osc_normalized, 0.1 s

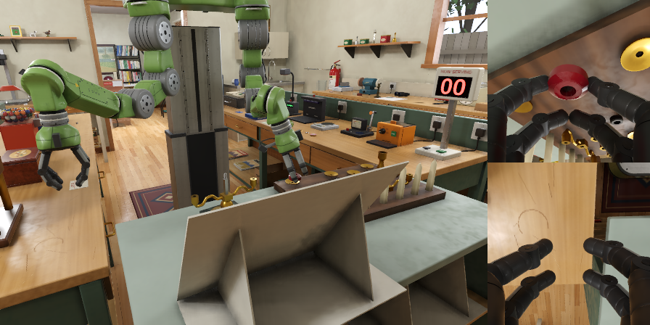R 372 -508 1030, 0 0 -100, 0 100 0, 29, tips 18 -23 147, 18 22 147, -18 22 147, -18 -22 147. L 507 131 970, 19 32 -93, -85 52 0, 32, tips 18 23 146, 18 -25 147, -18 -8 142, -18 9 142. Base. Camera 1216 -419 1321, -84 42 -33, 45 89 -2

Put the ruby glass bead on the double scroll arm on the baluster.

[0.000, 0.000, 0.000, 0.000, 0.000, 0.000, 0.53, 0.000, 0.000, 0.000, 0.000, 0.000, 0.000, 0.000, 0.000, 0.000, 0.000, 0.000, 0.000, -0.013, -0.125, 0.071, -0.001, 0.000, 0.047, 0.74, 0.000, 0.000, 0.000, 0.000, -0.007, 0.001, 0.000, 0.000, 0.000, 0.000, 0.000, 0.000, 0.000, 0.000, 0.000]
